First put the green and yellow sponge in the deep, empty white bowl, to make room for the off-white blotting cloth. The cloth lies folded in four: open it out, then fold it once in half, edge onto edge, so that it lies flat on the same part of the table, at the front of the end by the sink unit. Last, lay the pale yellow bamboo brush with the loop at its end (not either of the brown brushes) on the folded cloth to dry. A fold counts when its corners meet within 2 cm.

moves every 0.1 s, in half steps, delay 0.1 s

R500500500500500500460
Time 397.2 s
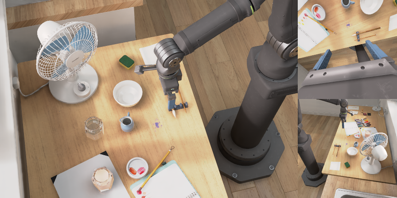C561 R508807430500600500476500597110

R494508511500504500460
R485518528500510500460
R473532550500518500500
R464544570500524500460
R458554581500528500500
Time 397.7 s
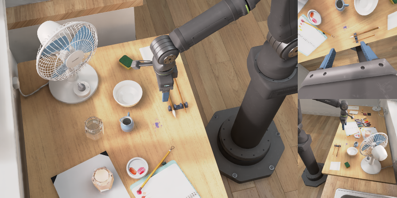C561 R504812437500600500485500599071

R453556588500530500500
R453556588500532500500
R453556588501532501500
R452556586501530501500
R454556585501530501500
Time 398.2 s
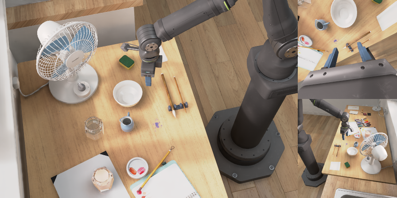C561 R492827460500600500513500599062

R453558588500532500500
R455556586500530500500
R453556588501530501500
R453556588501530501500
R453556588501532501500
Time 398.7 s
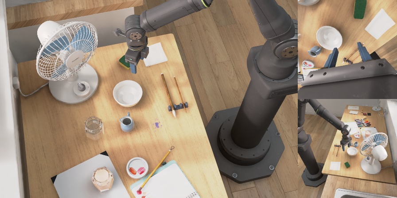C561 R479843485500600500543500590062

R455556586500530500500
R459550577500526500500
R465542565501524501500
R476528545501516501500
R485518525501510501500
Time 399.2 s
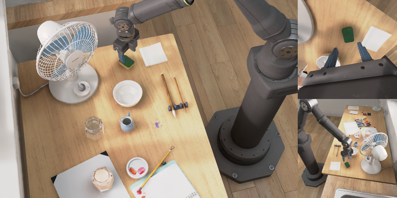C561 R470854503500600500561500579062

R493510513
hold
R500500500500500500500
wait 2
R500514500
R501536501
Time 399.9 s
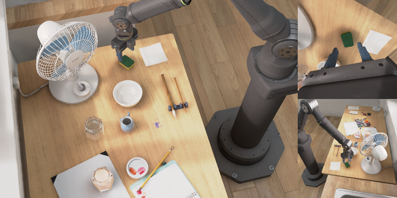C561 R468856505500600500564500577062

R501556501
R503564500500502500500
R501558499
R501546499
R500526500
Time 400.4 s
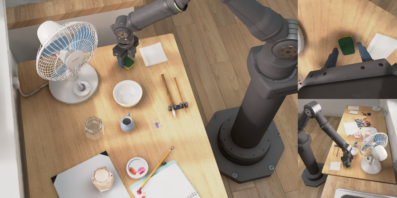C561 R469871505500600500564500577062

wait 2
R500500500500500500460
R500500500500500500460
R500500500500500500460
hold
R500500500500500500465
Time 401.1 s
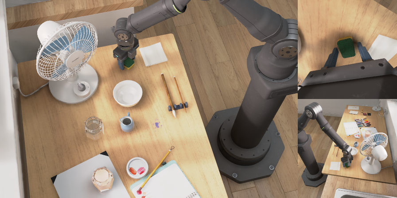C561 R469873505500600500564500577056

hold
hold
hold
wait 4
R500476500
R500448500
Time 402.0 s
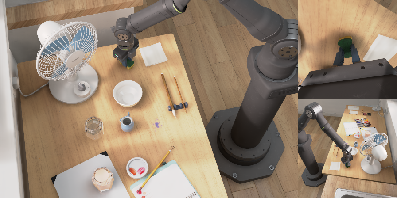C561 R469871505500600500564500577023

R500422494
R501418483500498500500
R503434462500480500500
R503464442501458499500
R505484424501446499500
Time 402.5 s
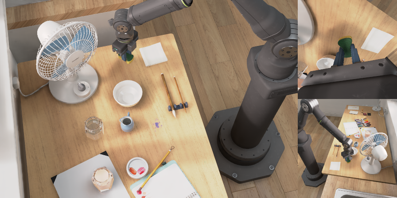C561 R469854498500600500552500585022

R505494412499442499500
R506500410499442499500
R507500408500442500500
R506502410500444500500
R507506414500446500500
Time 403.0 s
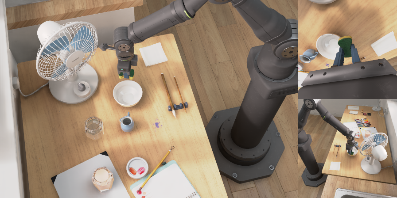C561 R471853477500600501507499600022

R505522429499454499500
R503538448499466499500
R501556472499482501500
R502562487499494501500
R500556497
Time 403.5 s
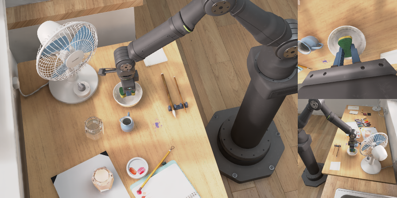C561 R471863463500600500476500597022

R499540499
R500522500
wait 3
R500500500500500500528
hold
hold
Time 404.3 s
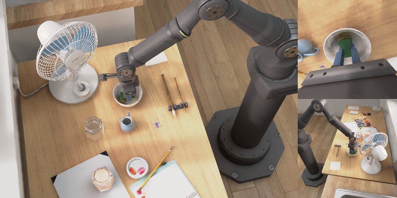C561 R471870462500600500476500597022

hold
hold
hold
hold
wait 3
R500476500500500500492
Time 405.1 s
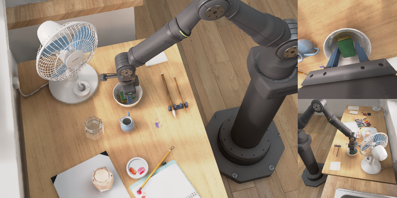C561 R471870462500600500476500597050

R500450500
R501424501
R504416510500504500500
R516432534501520499500
R529464563501540499500
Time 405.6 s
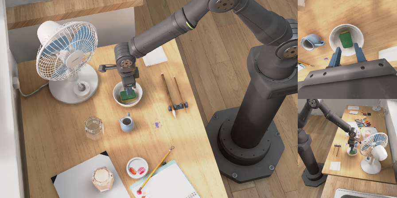C561 R472854464500600500479500598042

R540492589501556499500
R546508602501564499500
R546516605501566499500
R548516606503566497500
R549516608503566497500
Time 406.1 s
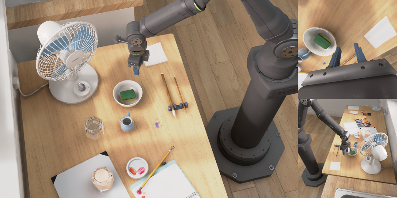C561 R483854488501600501532499595042

R549516605504564499500
R549516608503566500500
R548516603503564500500
R548516603503564497500
R542520595503560497500
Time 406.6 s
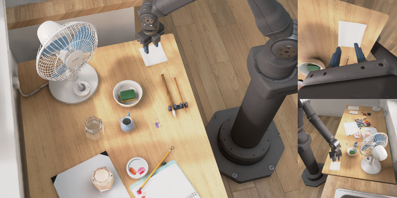C561 R496858516503600501580497560042

R535532575501548499500
R524542549503532500500
R511544526503516500500
R504536510
R501522501
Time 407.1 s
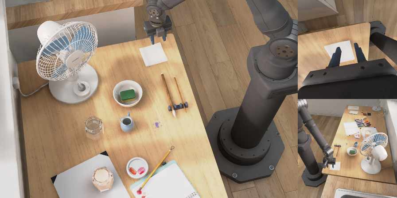C561 R503867531504600502595496532042

hold
hold
hold
R500510500
R500522500
R500528500
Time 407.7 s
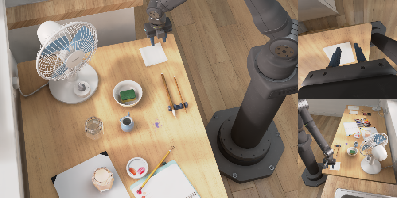C561 R503870531504600502595496532042

R500526500
hold
R500506500
hold
hold
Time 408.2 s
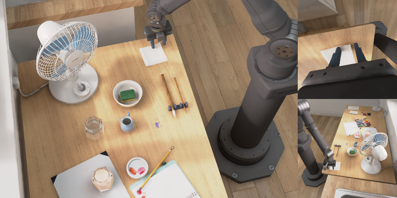C561 R503874531504600502594496532042

R506502483499504499500
R510502466499506499500
R514502454501508499500
R516502452501510499500
R514502457500510500500
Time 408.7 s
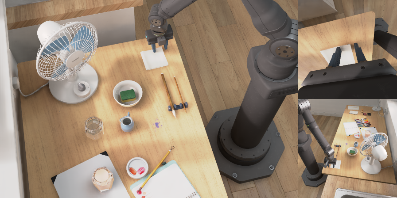C561 R505874524504600502596496528042

R511502465499508499500
R508502479
hold
R501502499
hold
R501502499500500500460
R501502499500500500460
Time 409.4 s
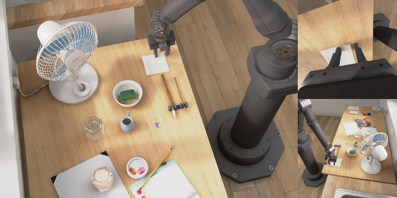C561 R506874518504600501597496524042

R500502500500500500460
R500502500500500500460
hold
hold
hold
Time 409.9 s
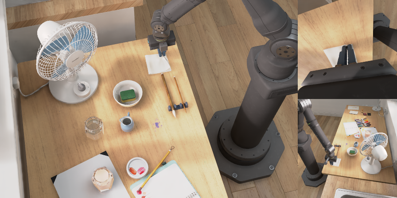C561 R507874518504600501597496524006

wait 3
R494486500499500501500
R490474498498500504500
R489470497498500507500
R492476497
hold
